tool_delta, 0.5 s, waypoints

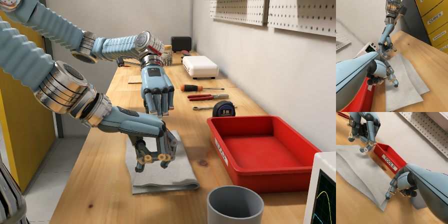R -36 310 568, 1 100 -1, 94 0 33, 13, tips 17 63 127, 16 115 128, 6 70 82, -9 63 72, -20 60 63. L -47 291 762, -2 100 -1, -18 0 98, 13, tips 17 -63 127, 16 -115 128, 7 -70 82, -10 -63 72, -21 -60 63. Camera 1215, 0 33 95, 100 1 0

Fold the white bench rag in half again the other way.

R505494480499490475499t499501500i500500500m500499500r500500500l501500500 L465318498505525459499t499500500i501500500m500501500r500500499l501500500
